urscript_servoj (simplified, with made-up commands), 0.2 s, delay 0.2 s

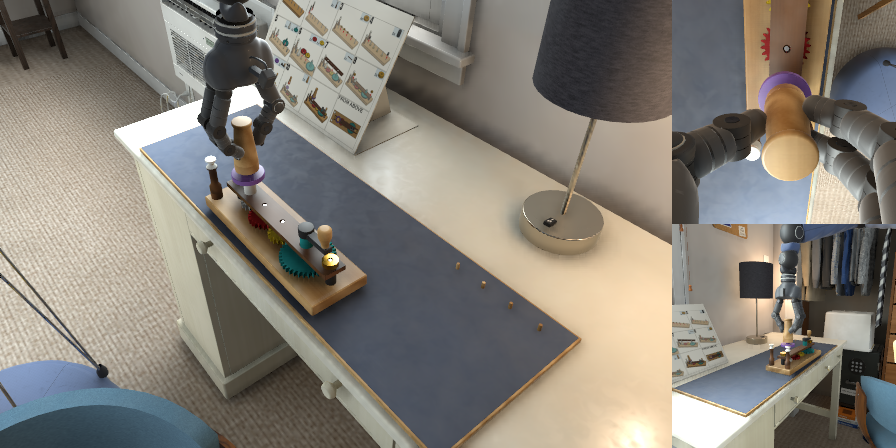R joints 113 38 -118 123 -68 10 -18, 626 -160 183, -3 3 -100, -98 -18 3, 24, tips 0 -23 176, 15 23 178, -15 23 178. Torso joints 697. Base. Camera 402 -949 701, 33 67 -66, 89 -45 -1
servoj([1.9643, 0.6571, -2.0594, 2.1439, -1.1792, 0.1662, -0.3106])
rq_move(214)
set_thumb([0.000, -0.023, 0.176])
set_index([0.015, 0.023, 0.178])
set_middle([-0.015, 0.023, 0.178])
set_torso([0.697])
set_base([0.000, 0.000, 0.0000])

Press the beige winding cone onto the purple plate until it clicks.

servoj([1.9442, 0.6548, -2.0647, 2.1393, -1.1720, 0.1459, -0.3138])
rq_move(240)
set_thumb([0.000, -0.006, 0.170])
set_index([0.015, 0.009, 0.173])
set_middle([-0.015, 0.010, 0.174])
